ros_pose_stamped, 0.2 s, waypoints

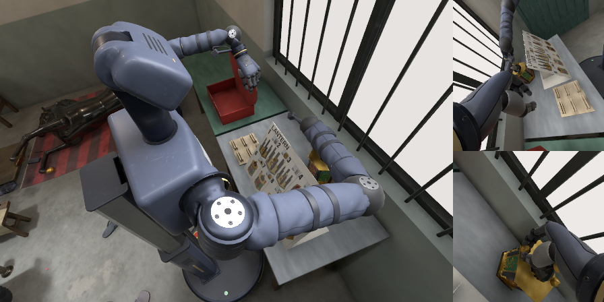R 603 -24 953, -1 -6 -100, 99 12 -2, 14, tips 15 32 124, 24 60 125, 7 62 125, -10 40 59, -22 41 53. L 471 296 1128, 0 -7 -100, -1 100 -7, 7, tips 16 -31 125, 16 -62 126, 7 -44 74, -10 -40 66, -21 -39 60. Base. Camera 52 -373 1733, 21 57 -79, 85 -51 -14
right_pose: {position: {x: 0.6033, y: -0.0240, z: 0.9529}, orientation: {x: 0.664, y: 0.747, z: -0.026, w: 0.015}}
right_gripper: {position: 0.0137}
right_thumb: {thumb_x: 0.0148, thumb_y: 0.0324, thumb_z: 0.1239}
right_index: {index_x: 0.0237, index_y: 0.0599, index_z: 0.1250}
right_middle: {middle_x: 0.0066, middle_y: 0.0623, middle_z: 0.1250}
right_ring: {ring_x: -0.0098, ring_y: 0.0403, ring_z: 0.0587}
right_little: {little_x: -0.0216, little_y: 0.0408, little_z: 0.0533}
left_pose: {position: {x: 0.4706, y: 0.2960, z: 1.1277}, orientation: {x: -0.003, y: 0.999, z: -0.034, w: 0.001}}
left_gripper: {position: 0.0068}
left_thumb: {thumb_x: 0.0155, thumb_y: -0.0310, thumb_z: 0.1246}
left_index: {index_x: 0.0159, index_y: -0.0619, index_z: 0.1258}
left_middle: {middle_x: 0.0067, middle_y: -0.0437, middle_z: 0.0744}
left_ring: {ring_x: -0.0097, ring_y: -0.0400, ring_z: 0.0660}
left_little: {little_x: -0.0215, little_y: -0.0392, little_z: 0.0595}
base: {forward: 0.0000, left: 0.0000, turn_left: 0.000}

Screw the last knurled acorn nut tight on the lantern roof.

right_pose: {position: {x: 0.6053, y: -0.0238, z: 0.9528}, orientation: {x: 0.910, y: 0.414, z: -0.016, w: 0.028}}
right_gripper: {position: 0.0004}
right_thumb: {thumb_x: 0.0165, thumb_y: 0.0457, thumb_z: 0.1200}
right_index: {index_x: 0.0227, index_y: 0.0554, index_z: 0.1238}
right_middle: {middle_x: 0.0063, middle_y: 0.0561, middle_z: 0.1225}
right_ring: {ring_x: -0.0098, ring_y: 0.0416, ring_z: 0.0565}
right_little: {little_x: -0.0216, little_y: 0.0417, little_z: 0.0513}
left_pose: {position: {x: 0.4707, y: 0.2962, z: 1.1280}, orientation: {x: 0.001, y: 0.999, z: -0.035, w: 0.002}}
left_gripper: {position: 0.0064}
left_thumb: {thumb_x: 0.0157, thumb_y: -0.0301, thumb_z: 0.1247}
left_index: {index_x: 0.0165, index_y: -0.0627, index_z: 0.1258}
left_middle: {middle_x: 0.0066, middle_y: -0.0438, middle_z: 0.0737}
left_ring: {ring_x: -0.0098, ring_y: -0.0410, ring_z: 0.0653}
left_little: {little_x: -0.0209, little_y: -0.0394, little_z: 0.0589}
